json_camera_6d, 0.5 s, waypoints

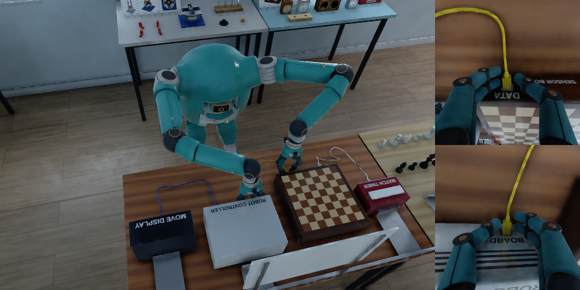R 136 226 1271, 8 61 79, 93 -32 16, 21, tips 0 -20 145, 12 19 146, -12 19 147. L 311 111 1374, -4 76 65, 99 -7 14, 22, tips 0 20 145, 12 -19 146, -12 -19 146. Base. Camera 1178, 2 -62 -78
{"right": {"position": [0.136, 0.226, 1.271], "rotation": [-0.353, -0.720, 0.597, 0.932, -0.323, 0.162], "gripper": 0.021, "thumb": [0.000, -0.020, 0.145], "index": [0.012, 0.019, 0.146], "middle": [-0.012, 0.019, 0.147]}, "left": {"position": [0.311, 0.111, 1.374], "rotation": [-0.148, -0.648, 0.747, 0.988, -0.066, 0.139], "gripper": 0.022, "thumb": [0.000, 0.020, 0.145], "index": [0.012, -0.019, 0.146], "middle": [-0.012, -0.019, 0.146]}, "base": [0.000, 0.000, 0.000]}

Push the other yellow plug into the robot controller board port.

{"right": {"position": [0.133, 0.220, 1.265], "rotation": [-0.353, -0.717, 0.601, 0.932, -0.323, 0.163], "gripper": 0.025, "thumb": [0.000, -0.022, 0.146], "index": [0.012, 0.020, 0.147], "middle": [-0.012, 0.021, 0.147]}, "left": {"position": [0.311, 0.104, 1.368], "rotation": [-0.156, -0.644, 0.749, 0.987, -0.076, 0.140], "gripper": 0.028, "thumb": [0.000, 0.022, 0.145], "index": [0.012, -0.022, 0.147], "middle": [-0.012, -0.021, 0.147]}, "base": [0.000, 0.000, 0.000]}
